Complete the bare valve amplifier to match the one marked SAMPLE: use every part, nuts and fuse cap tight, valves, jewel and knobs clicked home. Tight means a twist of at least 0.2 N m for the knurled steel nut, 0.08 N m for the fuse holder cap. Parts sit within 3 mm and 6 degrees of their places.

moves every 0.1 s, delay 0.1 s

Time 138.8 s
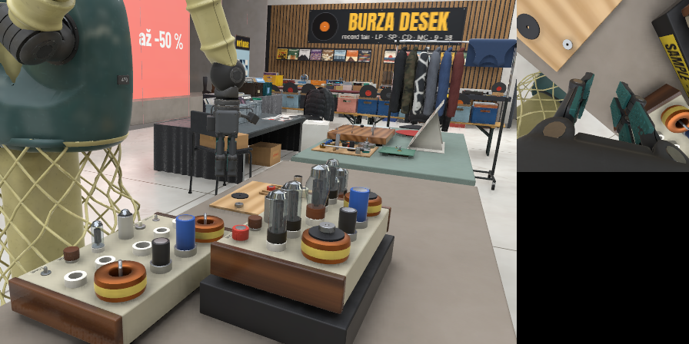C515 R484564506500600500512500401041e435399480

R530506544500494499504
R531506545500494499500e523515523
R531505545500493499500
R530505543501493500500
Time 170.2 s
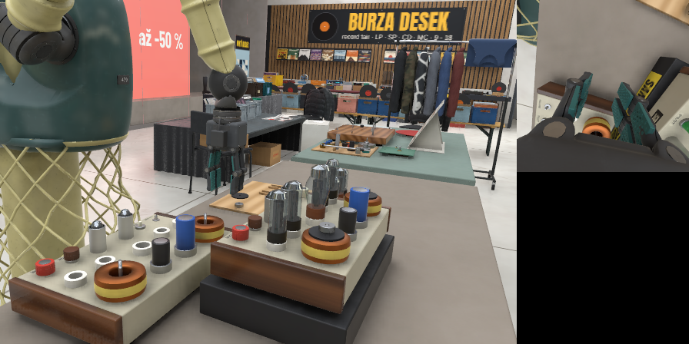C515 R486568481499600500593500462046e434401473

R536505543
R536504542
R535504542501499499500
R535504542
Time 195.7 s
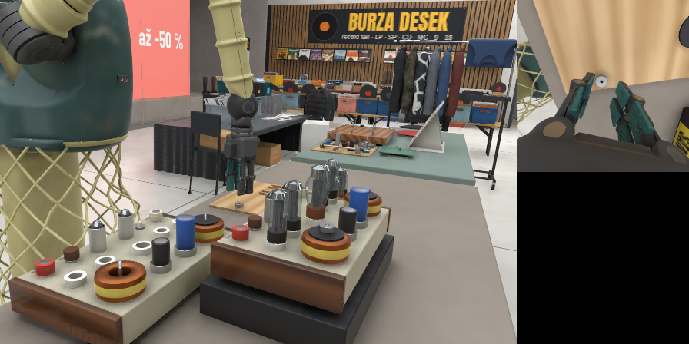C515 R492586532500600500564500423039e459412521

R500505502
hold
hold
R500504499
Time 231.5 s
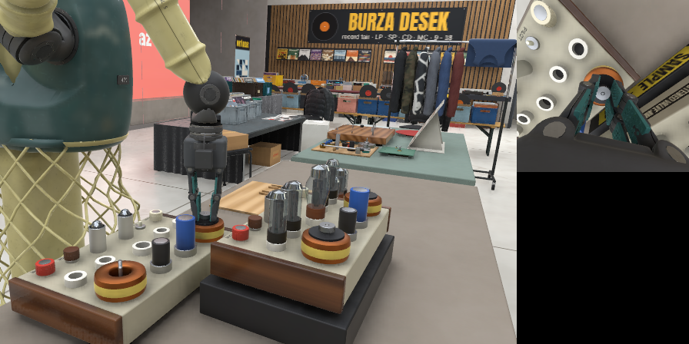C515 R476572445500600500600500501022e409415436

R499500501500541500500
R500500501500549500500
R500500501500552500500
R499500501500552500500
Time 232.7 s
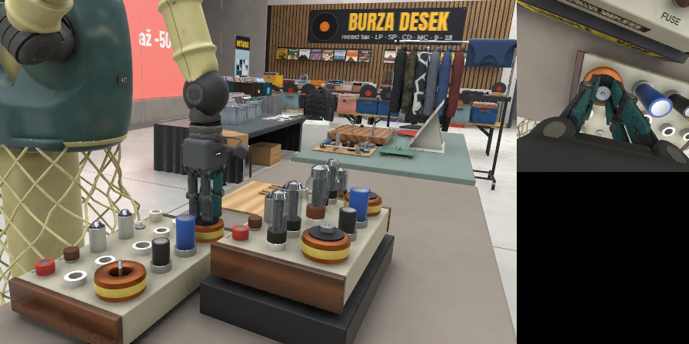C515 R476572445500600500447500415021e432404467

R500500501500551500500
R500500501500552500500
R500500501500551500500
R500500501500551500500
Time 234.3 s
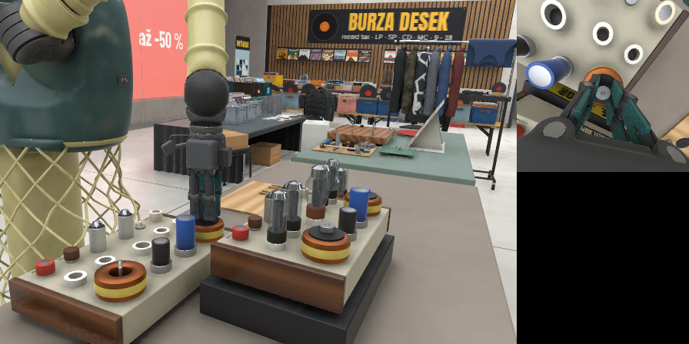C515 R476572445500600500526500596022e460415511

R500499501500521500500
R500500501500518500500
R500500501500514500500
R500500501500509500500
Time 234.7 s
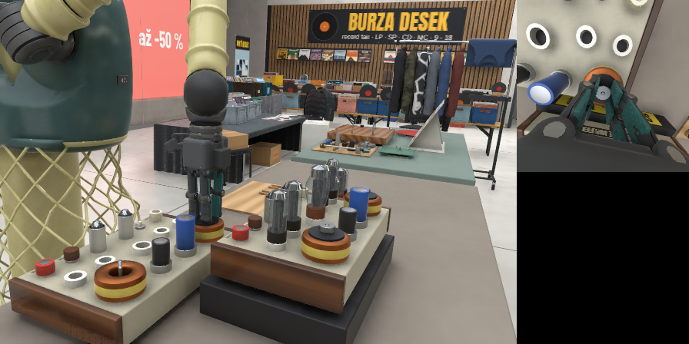C515 R476572445500600500553500585022e462418516

hold
hold
R500500501500501500515
hold
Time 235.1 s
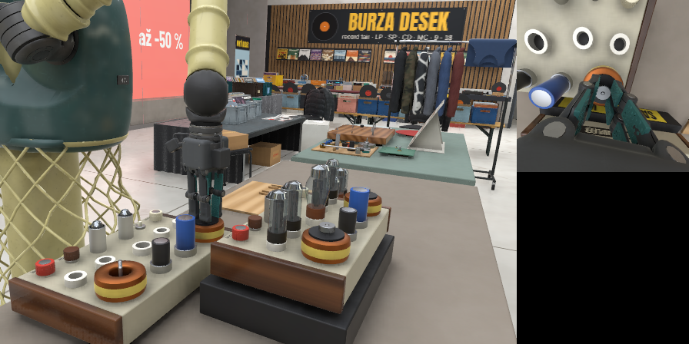C515 R476572445500600500557500582022e463419517

hold
hold
hold
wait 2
R499493500
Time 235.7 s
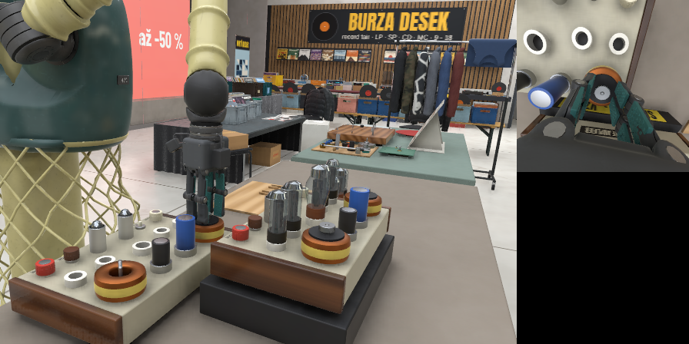C515 R476572445500600500558500582037e463419518

R500486501500499500504
R502479505500495500500e488481503
R506475510500489500500e484475503
R513474518500480500500e484476511
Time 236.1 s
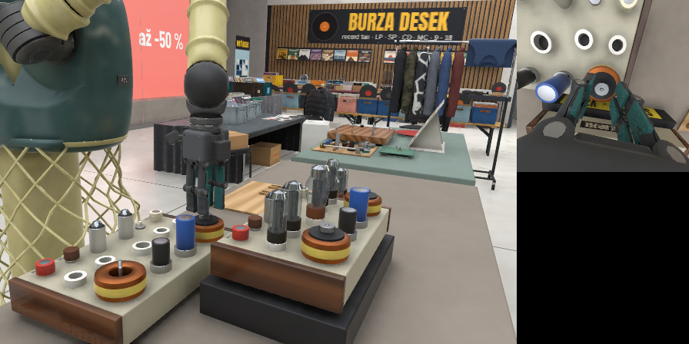C515 R477567446500600500555500583037e460415519

R519478526500472501507e484477512
R522485531500467501500
R522492531500466500504
R522498531500466500500
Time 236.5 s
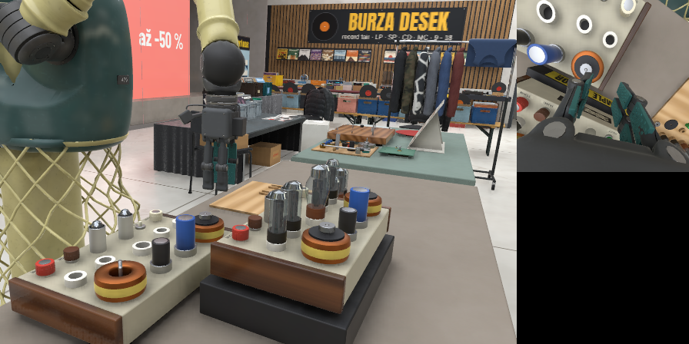C515 R484558456500600499520501598044e454405523

R523500531501465500503
R523500532501466500500
R523499532501465500503
R522500532500465500500
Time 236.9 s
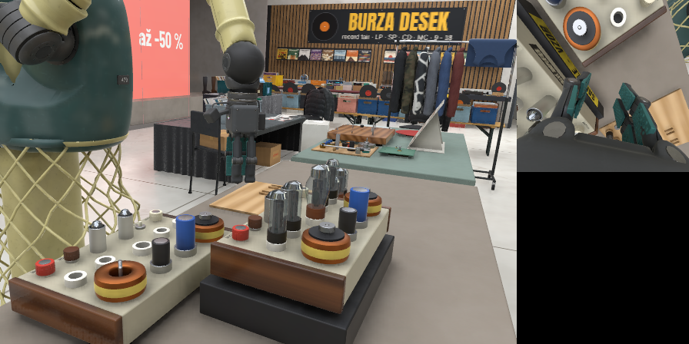C515 R494558469500600500469500595051e452403526

R522500532500466500503
R522500532501466500500
R522500532501466500503
R522499531501465500500
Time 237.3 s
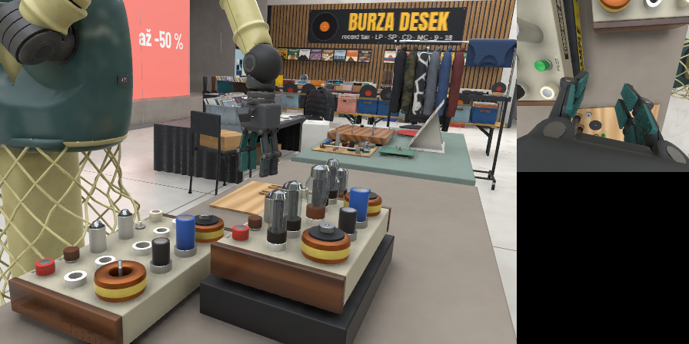C515 R504557482499600499426500567057e451402528

R522499531500465499504
R522499532500466499500
R522499532501466500500
R522500532501466500500
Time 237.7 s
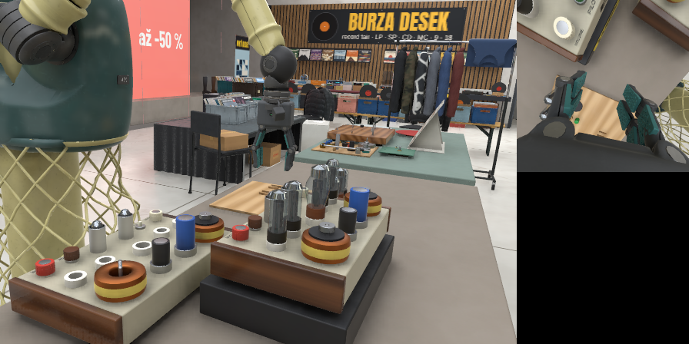C515 R514557495500600499402500521065e451402529

R522500531500466500500
R522500531500466500500
R522499532501466500505
R522501531501466500500
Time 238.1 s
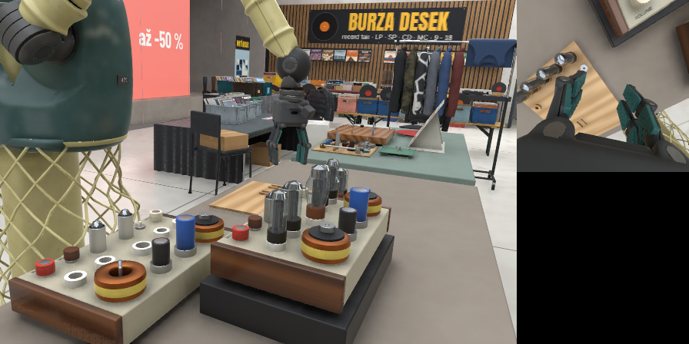C515 R524557509500600499405499469064e453404529

R522504531500466499500
R522511531500466499497
R522519531500467500500
R516532523501475500500
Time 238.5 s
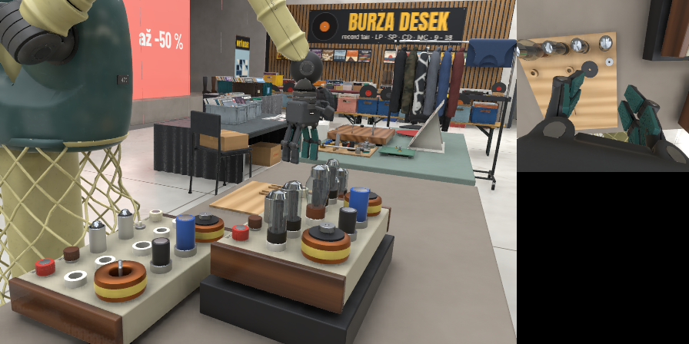C515 R534559522500600499432500426066e457409527

R510543514501484500500
R504544506500493499500
R501539502500498499500
R499532500
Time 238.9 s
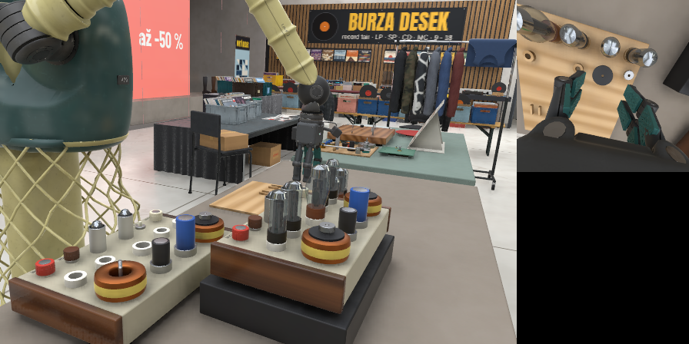C515 R539576529499600500455500411067e466423527

R499526500
R499519500
R499513500
hold
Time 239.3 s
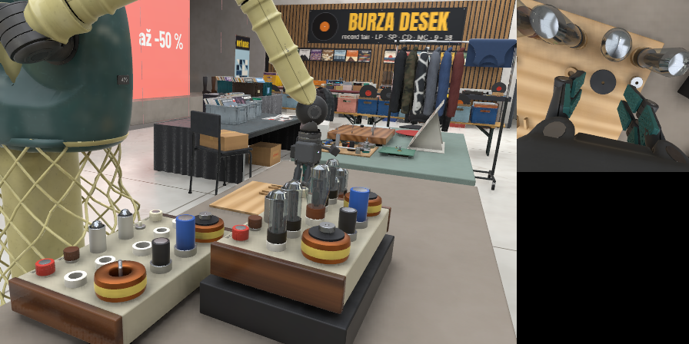C515 R539587529500600500455500411067e470431526

R500501500
hold
hold
R500504500
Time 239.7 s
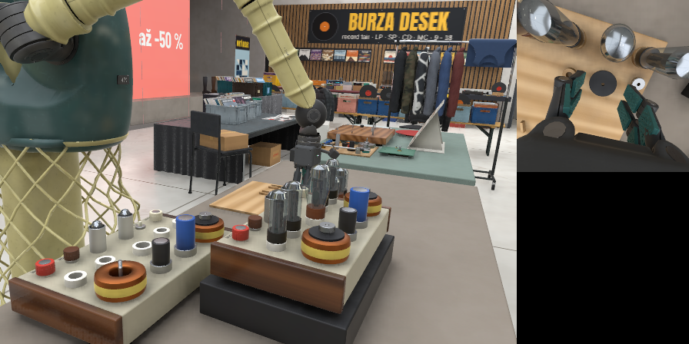C515 R539589529500600500455500411067e470432526

R499509500
R499513500
R500515500
R500512500
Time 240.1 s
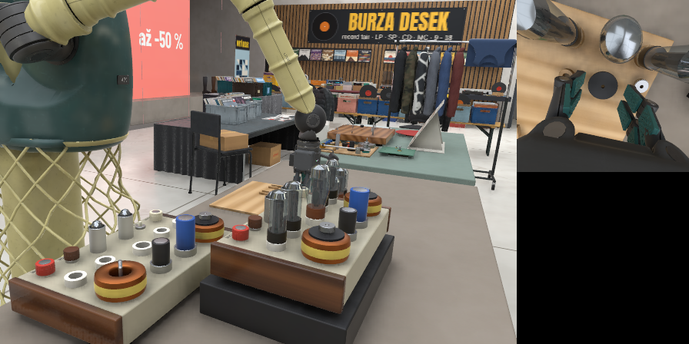C515 R539593529500600500455500411067e472435526

R500507500
R500503500
hold
hold
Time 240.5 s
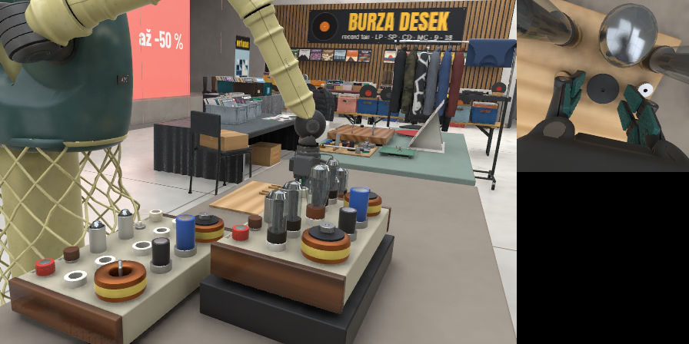C515 R539596529500600500455500411067e473438526

R500502500
R500505500
R500505500
hold
R500500500
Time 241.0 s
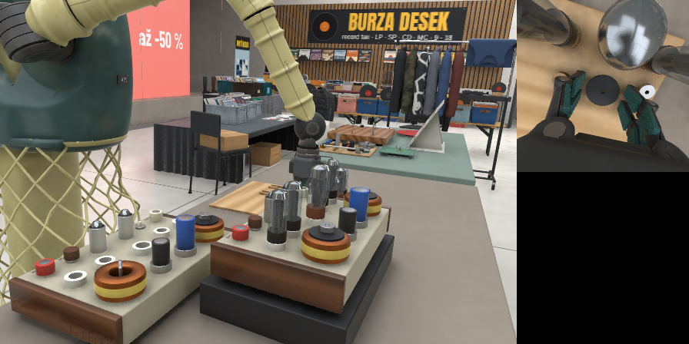C515 R539598529500600500455500411067e473439526

R500500501500500500460
R500500500500500500460
R500500500500500500460
R499500500500500500460
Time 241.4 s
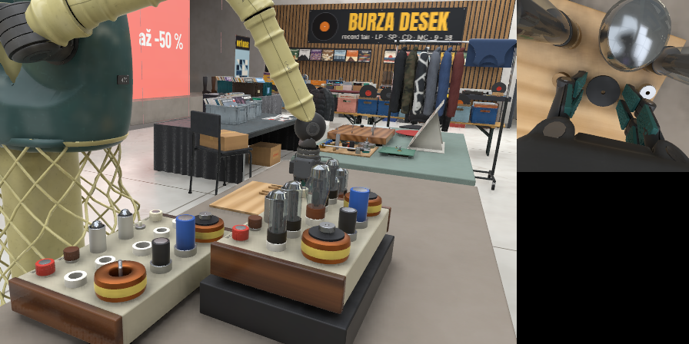C515 R539598529500600500455500411054e473439526

R500501500500500500490
R500501500500500500490
R500501500500500500490
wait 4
R500494500
R500486500e496490496
R500477500
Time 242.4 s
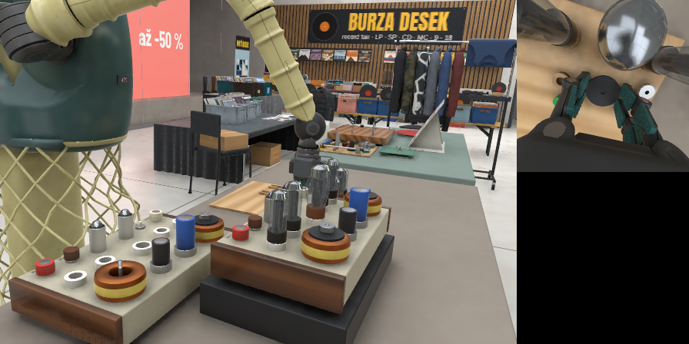C515 R539597529500600500455500411053e473438526

R500470500
R500461500
R499455500
R499450499
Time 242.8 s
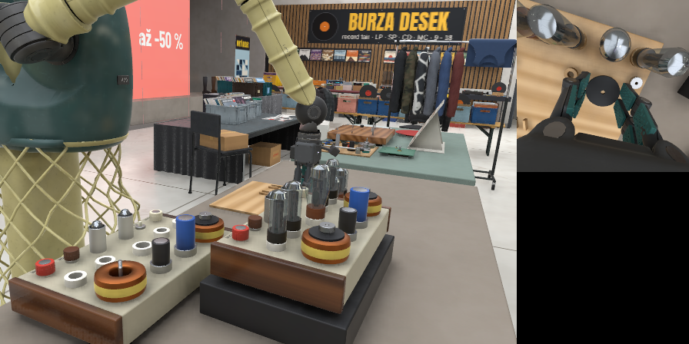C515 R539584529500600500455500411053e469429526

R497448496
R490453484
R482463471
R475477460
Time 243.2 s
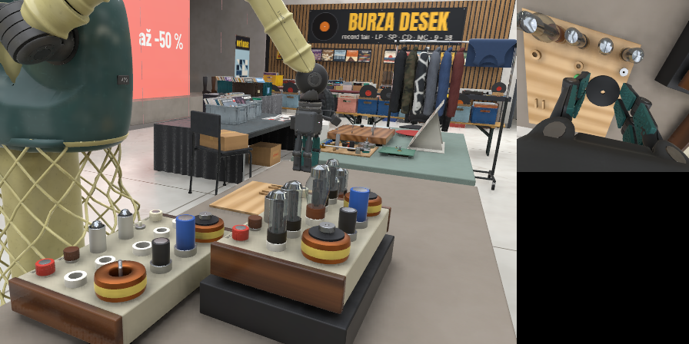C515 R537563526501600500455500411053e460413524

R472489455
R471497453
R472499453
R471499453
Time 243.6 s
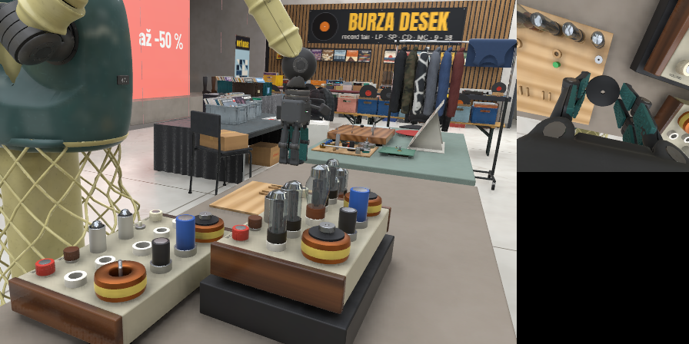C515 R525557508500600500455500411053e451404511

R471498452
R471498452
R471499453e483493465
R471500452
